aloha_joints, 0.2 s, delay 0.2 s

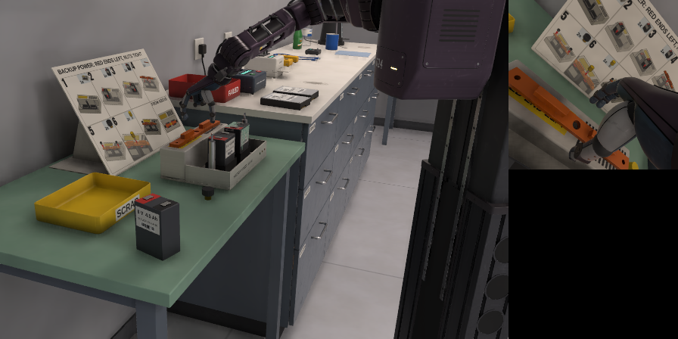R joints 72 87 -99 108 40 -48 77, 427 -444 133, 0 0 -100, 86 -51 0, 66, tips 12 0 105, 20 78 105, 6 80 105, -8 34 52, -19 33 47. Torso joints 755. Base. Camera 548 866 484, -19 -92 -35, -98 19 4
[1.262, 1.521, -1.734, 1.884, 0.690, -0.843, 1.344, 0.82, 0.012, 0.000, 0.105, 0.020, 0.078, 0.105, 0.006, 0.080, 0.105, -0.008, 0.034, 0.052, -0.019, 0.033, 0.047, 0.755, 0.000, 0.000, 0.000]

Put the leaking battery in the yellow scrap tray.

[1.253, 1.736, -1.741, 2.104, 0.650, -0.850, 1.350, 0.81, 0.012, 0.000, 0.105, 0.020, 0.079, 0.105, 0.006, 0.078, 0.105, -0.008, 0.034, 0.055, -0.017, 0.033, 0.048, 0.749, 0.000, 0.000, 0.000]
